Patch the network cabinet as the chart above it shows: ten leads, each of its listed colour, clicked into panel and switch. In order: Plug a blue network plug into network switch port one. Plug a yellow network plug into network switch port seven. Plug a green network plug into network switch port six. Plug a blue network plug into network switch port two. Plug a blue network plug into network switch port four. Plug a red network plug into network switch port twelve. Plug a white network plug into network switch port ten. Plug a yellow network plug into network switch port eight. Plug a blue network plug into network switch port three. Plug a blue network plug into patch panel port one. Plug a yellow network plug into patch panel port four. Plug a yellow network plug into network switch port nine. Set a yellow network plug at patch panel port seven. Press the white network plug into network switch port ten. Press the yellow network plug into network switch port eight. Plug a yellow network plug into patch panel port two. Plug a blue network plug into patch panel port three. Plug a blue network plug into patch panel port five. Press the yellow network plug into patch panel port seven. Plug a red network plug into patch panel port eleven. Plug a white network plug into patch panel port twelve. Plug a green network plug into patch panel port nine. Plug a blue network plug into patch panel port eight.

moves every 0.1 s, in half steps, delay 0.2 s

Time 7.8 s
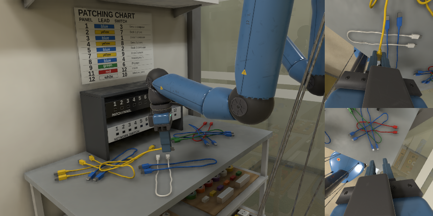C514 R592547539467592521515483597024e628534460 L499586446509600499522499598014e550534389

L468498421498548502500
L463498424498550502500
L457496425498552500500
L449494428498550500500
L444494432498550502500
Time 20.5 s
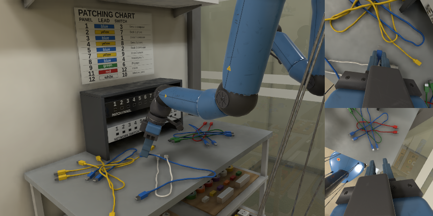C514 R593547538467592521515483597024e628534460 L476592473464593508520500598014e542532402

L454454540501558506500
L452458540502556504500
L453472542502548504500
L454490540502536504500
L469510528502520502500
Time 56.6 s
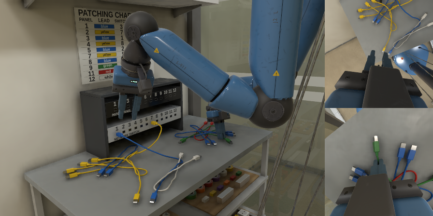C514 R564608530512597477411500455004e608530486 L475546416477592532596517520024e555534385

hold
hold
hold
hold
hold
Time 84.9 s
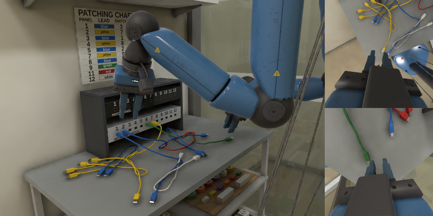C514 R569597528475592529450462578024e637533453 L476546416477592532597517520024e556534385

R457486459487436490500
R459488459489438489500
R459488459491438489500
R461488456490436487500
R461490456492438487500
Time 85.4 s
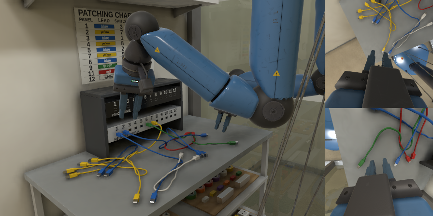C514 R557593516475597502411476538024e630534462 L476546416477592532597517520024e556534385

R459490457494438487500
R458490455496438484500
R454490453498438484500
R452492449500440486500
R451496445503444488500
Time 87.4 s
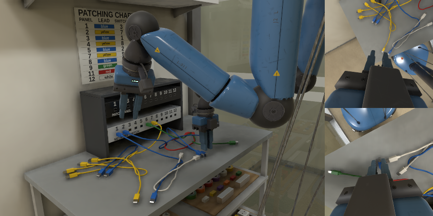C514 R540603484502600496416500446015e616534466 L476546416477592532597517520024e556534385

R502524498
R502520500
hold
hold
hold
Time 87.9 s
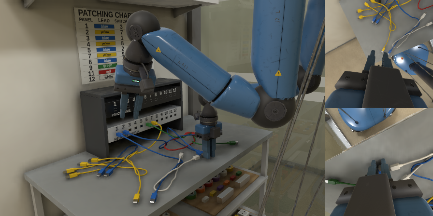C514 R541609482502600497415500447016e616534466 L476546416477592532597517520024e556535385

hold
hold
R498502500500500500484
hold
hold
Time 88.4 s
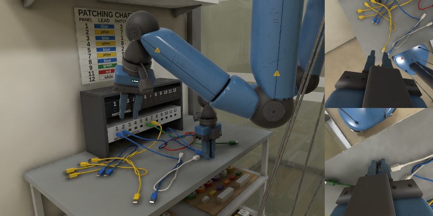C514 R541609482502600497415500447016e616534466 L476546416477592532597517520024e556534385

hold
hold
hold
hold
hold
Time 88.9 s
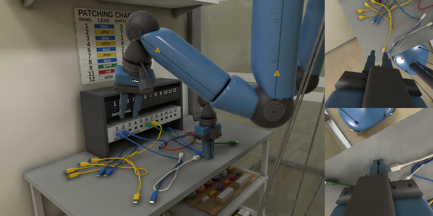C514 R541609482502600497415500447007e616534466 L476546416477592532597517520024e556534385

hold
hold
R511490521500496500500
R521480542500490500500
R524482551500488500500
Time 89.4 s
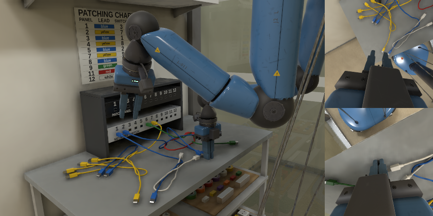C514 R541609483502600497416500446007e616534466 L476546416477592532597517520024e556535385

R527492555500488500500
R529500557500486500500
R529504555502486500500
R524512546502490500500
R516516534502492500500
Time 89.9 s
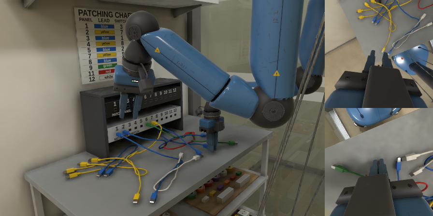C514 R548606497502600496423499436007e619534467 L476546416477592532597517520024e556534385

R509510521
hold
hold
hold
hold
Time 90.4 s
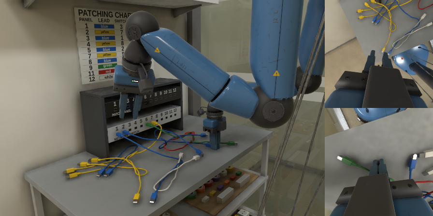C514 R552609504502600497426500433007e619534468 L476546416477592532597517520024e556534385

hold
hold
hold
hold
R500498500500500500515
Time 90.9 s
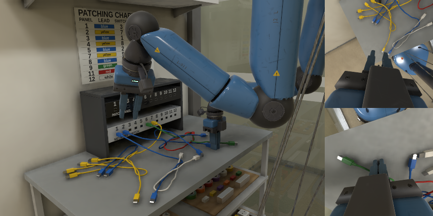C514 R552609504502600497426500433007e619534468 L476546416477592532597517520024e556534385

R500498500500500500513
R500500500
hold
hold
R500484500
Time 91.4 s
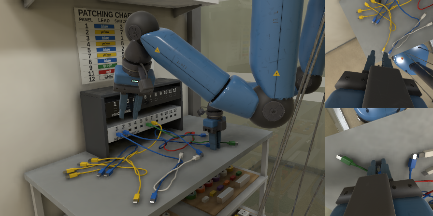C514 R551609504502600497426500433020e619534468 L476546416477592532597517520024e556534385

R500464498
R492454481502502502500
R479448460504506503500
R464450438507512507500
R456456419509514509500
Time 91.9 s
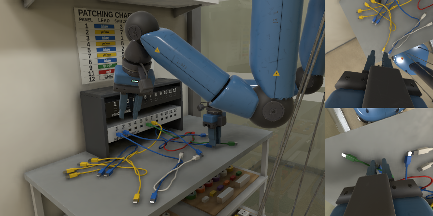C514 R550601501501600499425500434020e621534466 L476546416477592532597517520024e556534385

R456474419509512507500
R460494432507510505500
R473516459504508503500
R490530487
R498526500
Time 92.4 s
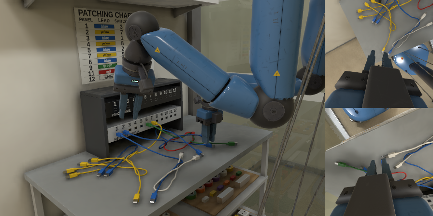C514 R539595481495600508418500443020e620534465 L476546416477592532597517520024e556534385

hold
hold
hold
R500514498491504495496
R502528498485508490500
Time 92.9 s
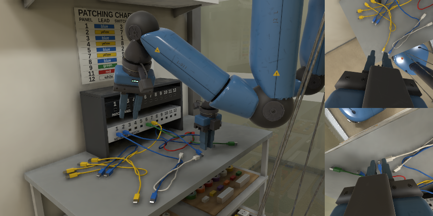C514 R538598481495600508418500443020e620534465 L476546416477592532597517520024e556534385

R502534500485508490500
R502536500487506493506
R502532500494504497500
R500526502
R495516507
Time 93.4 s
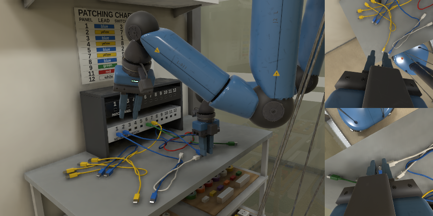C514 R539606481502600496414500448016e614533466 L475546416477592532597517520024e556534385

R491506513500500500500
R491502513
R491502513
hold
hold
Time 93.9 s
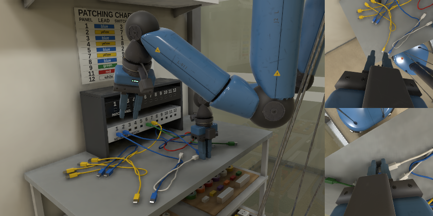C514 R537609483502600496414500449016e611533468 L476546416477592532597517520024e556534385

hold
R500502502
R500502502500500500484
hold
hold
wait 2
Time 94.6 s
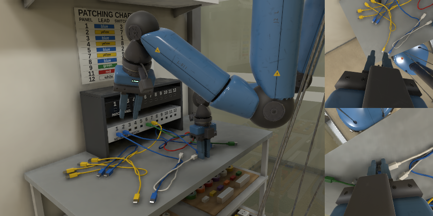C514 R537609484502600496414500449016e611533468 L476546416477592532597517520024e556534385

hold
hold
hold
R500474500500502500500
R496446500502508498500
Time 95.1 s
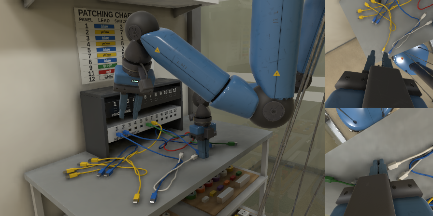C514 R537609484502600496414500449007e611533468 L476546416477592532597517520024e556534385

R485440508503528492500
R476448515504550483500
R474456517504558479500
R474464517502560480500
R474468517500560480500
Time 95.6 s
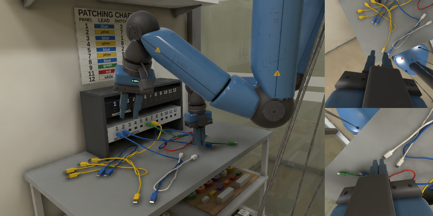C514 R532595487511599496403510479007e603531470 L476546416477592532597517520024e556534385

R476470515498560480500
R478472515496560480500
R478472515494560483500
R477474513492560483500
R480474515490560483500 L502498502
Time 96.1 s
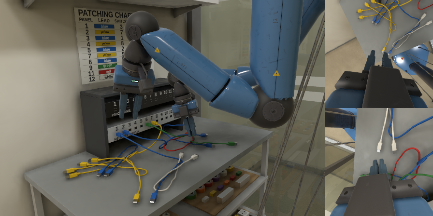C514 R525587491524596482411529535007e587524477 L476546416477592532597517520024e556534385

R478474515488562485500 L510492519504496503500
R478474515486562488500 L523486540511492505500
R482474514483560490500 L536488568516488496500
R484474514483560492500 L547496591520482483500
R480476515483560492500 L551498603521478471500
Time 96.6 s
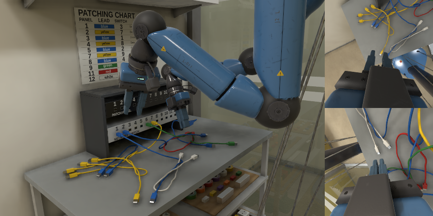C514 R519579495517587454454548575007e580518486 L482544428476589538595513528024e560534383

R478476515481560494500 L549498605522478465500
R478476515479562496500 L547498605521476459500
R480478515480562498500 L547500605519474455500
R480474515480560502500 L545500605519472457500
R477472513480562504500 L543502606520472461500
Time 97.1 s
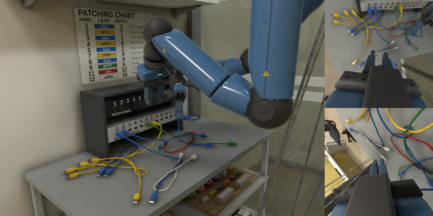C514 R513573500487577437503563577007e585519492 L495544457497586551583474549024e553535385

R475470513481562506500 L543504606520474465500
R476470515483560508500 L543506604519476472500
R472468517485558508500 L538512596517478478500
R472468517485552510500 L530518585516482484500
R478472515489538509500 L520522562
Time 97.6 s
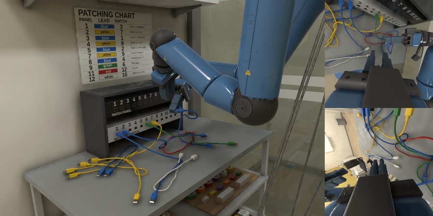C514 R505564504447564445537576554007e597526487 L506547485506576565559445559024e549534390

R483480510495524507500 L508522537504498498500
R491488505498512502500 L502514518
hold
hold
R500500500500500500500
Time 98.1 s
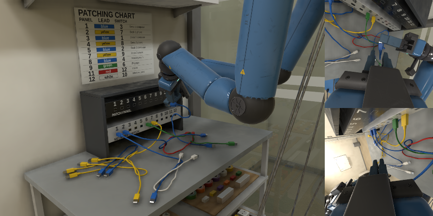C514 R502560506437560451542579544007e602528485 L509551492506574567556442559024e549534392

hold
hold
hold
hold
hold
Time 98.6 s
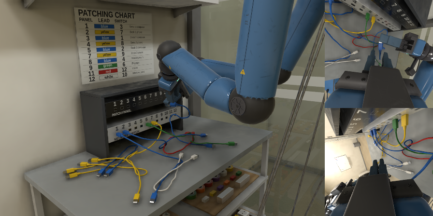C514 R502560506437560451542580544007e602528485 L508551492506574567556442559024e549534392

hold
L500500500
hold
L501504506500496498500
L502510514498490496500
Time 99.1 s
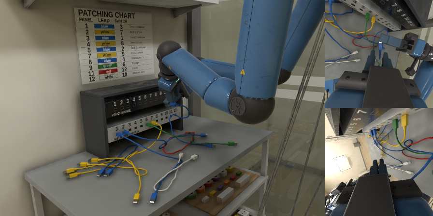C514 R502560506437560451542579544007e602528485 L508551492506574567556442559024e549534392

L505516522497486494500
L505520526497486494500
L503522526497488494500
L505522524498492496500
L504520520
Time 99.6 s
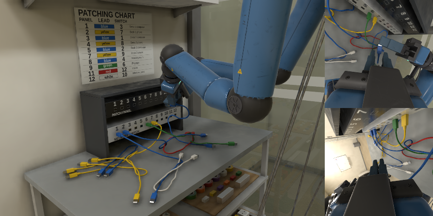C514 R502560506437560451542579544007e602528485 L509556498502576566546441566024e548534394

L500518516
L499512510
L500504504
hold
L500500500
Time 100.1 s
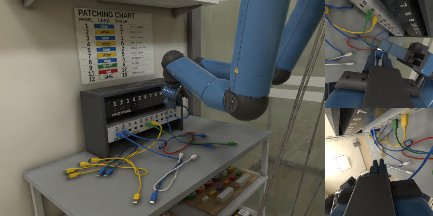C514 R502560506437560451542579544007e602528485 L509560502501576565545441567024e547534396

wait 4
L502500500500500500476
hold
hold
L500498500
hold
hold
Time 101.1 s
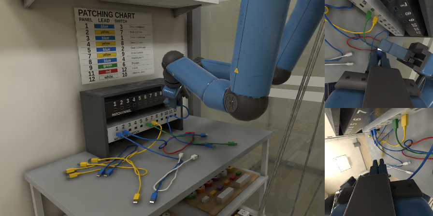C514 R502560506437560451542579544007e602528485 L510560502501576565545441567014e547534396

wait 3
L500496498
hold
L500498500
hold
R500502500500500500517
hold
hold
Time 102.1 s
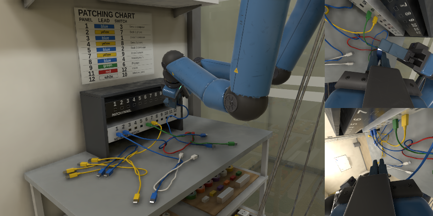C514 R502560506437560451542580544007e601528485 L509560502502576565545442568014e547534397

hold
hold
hold
R502498500
R513486510
R531470524
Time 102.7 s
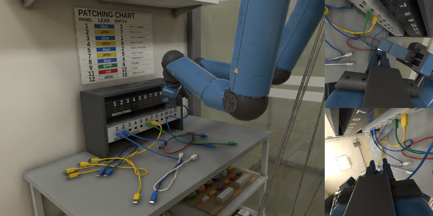C514 R502560506437560451542580544024e602528485 L509559502501576565545441567014e547534396

R546456533
R555450540
R569456540508496499500 L484508500495500505500
R587466538520492496500 L460520501487502512500
R593480533530490496500 L436534502478506521500
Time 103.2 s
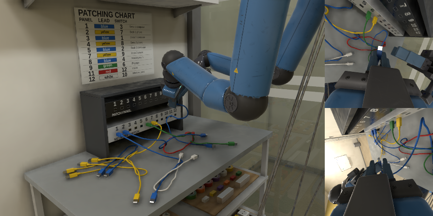C514 R514550515437561452542579545024e606529486 L509560502501576565545442568014e547533397

R588490526538490501500 L418546502468510532500
R585496522546490500500 L413552500460512539500
R588496526554490500500 L415552500461512543500
R590494528558490497500 L426554503468510538500
R594494525560490493500 L438558505475508529500
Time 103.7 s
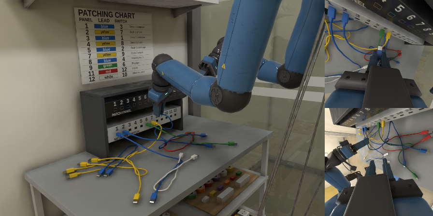C514 R538546523440575472538557573024e618533478 L489572503483589543563476574014e538530411

R598496525559488489500 L457552507486506518500
R602496524561488485500 L475540509495502509500
R606498528556488481500 L489524507
R611500533549486476500 L498508502
R609502533535484474500
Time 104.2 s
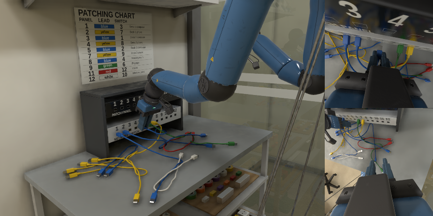C514 R565545530449585512531505595024e629534460 L476585505468590530569501573014e534526418

R602504530519484472500
R578508525503488477500
R545512519494492485500
R520510512495496491500
R507502505
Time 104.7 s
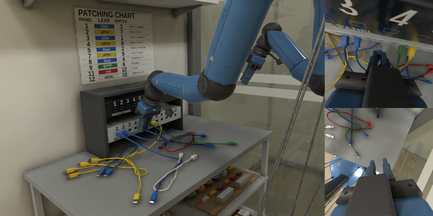C514 R591546538465591523515482597024e629534459 L476586505468590530569500573014e535526418

hold
hold
L495500505502500500500
R500500500 L489500509504500502500
L487498512
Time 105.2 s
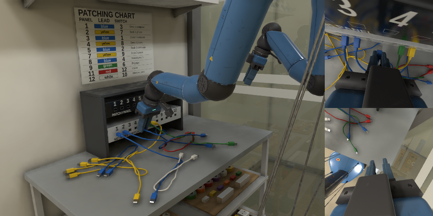C514 R592546539467592522515482597024e628534460 L476586505468590530569500573014e534526419

L487500512
L487498512
L488496514
L486496514
L484496514
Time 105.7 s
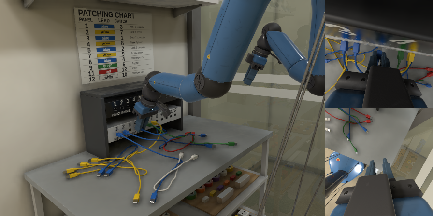C514 R592546539467592522515482597024e628534460 L473586508468590531569500573014e532524422

L484496514
L489496511
L498496502
L504496498
L504496498
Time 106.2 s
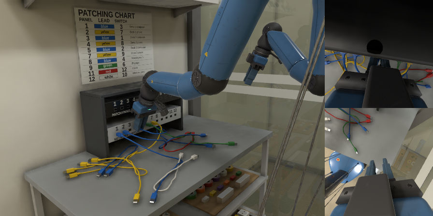C514 R593546539467592522515482597024e628534460 L472586509468590530569500573014e531523423

L504496498
hold
hold
L504496498500500500514
L504496498500500500510
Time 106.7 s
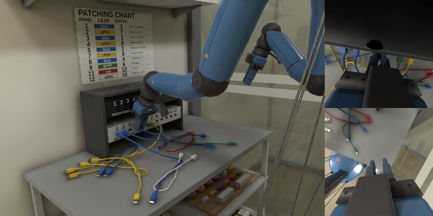C514 R592547539467592522515482597024e628534460 L472586509467589531569500573014e532524422

hold
hold
R498500498500502500500 L503496496
R473506497498516496500 L509476489
R445514495495532495500 L515456474500502500500
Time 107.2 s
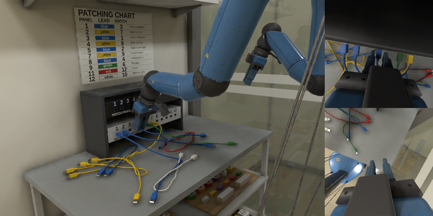C514 R592547539467592522515482597024e628534460 L472585508467589531569500573024e532524421

R425532497491548493500 L513448440498508500500
R417550500489560493500 L507448407494514501500
R417556500489564493500 L503450391492520503500
R420556502487566493500 L503452387492522503500
R424556503486566498500 L503454387492522503500
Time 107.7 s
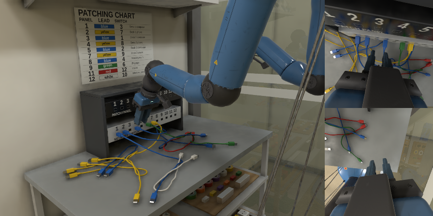C514 R575556538483595525552487584024e625534466 L475573492469590532574502567024e539531406

R428556505486564500500 L503458391492524503500
R428556507486564500500 L503458391492526503500
R426554507484566502500 L503458389490526503500
R424560507484566504500 L503456387493524505500
R420566508487562506500 L504456385493524505500
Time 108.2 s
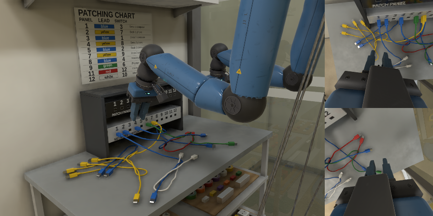C514 R553572540500598517592493538024e610531479 L476560462474591533587508548024e548534390

R422570507489556507500 L504458383493524507500
R432572504491548507500 L502462385495522507500
R458562503495530507500 L499468391495518505500
R482546502498512504500 L498474402495516505500
R498524500 L497486428494510501500
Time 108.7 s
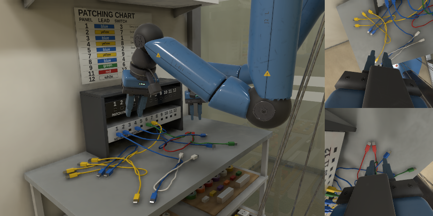C514 R533591541503600506599498488024e594524489 L477548430475591534595516527024e556534384

L497496454496506498500
L497500478
R500500502
hold
hold
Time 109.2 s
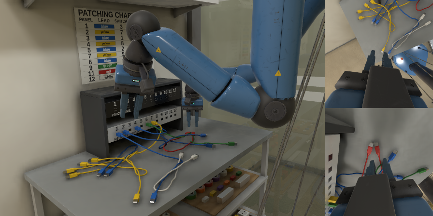C514 R532595541501600505599500485024e594524490 L476546416477592533597517520024e556534385

R501514506500498500503
R503530510500496500500
R503534512
R501534510500498502500
R501532506500498502503
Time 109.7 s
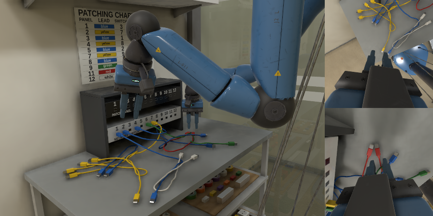C514 R533600543501600505599499487024e592523492 L476546416477592533597517520024e556534385

R500528504500498500495
R500524502
R502520500
R504522498500500500506
hold
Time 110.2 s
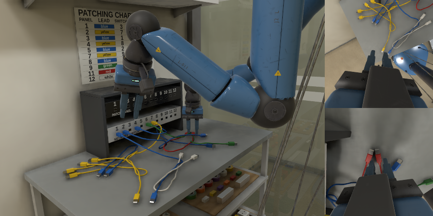C514 R532606545500600506599501488026e591521494 L476546416477592533597517520024e556534385

hold
R508520497
hold
hold
R508508497495500495496
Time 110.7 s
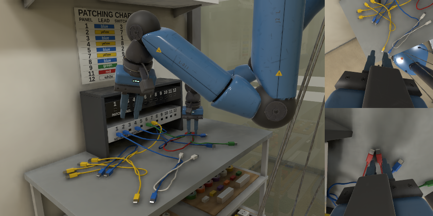C514 R532606545498600507599502488022e591521493 L476546415477592533597517520024e556534385

R505498495
R503492490
R502492484
R502500482
R500508486
